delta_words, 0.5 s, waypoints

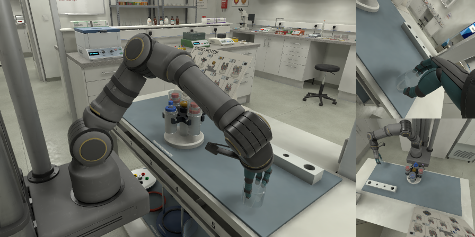R 183 386 455, 0 100 0, 68 0 73, 43, tips 13 10 105, 18 67 105, 3 66 106. Base. Camera 462, 0 42 91, 100 -1 0

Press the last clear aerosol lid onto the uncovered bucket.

R left 50 up 62 away 74 ccw 22 close 15t501520497i500487498m500492499 B500500500
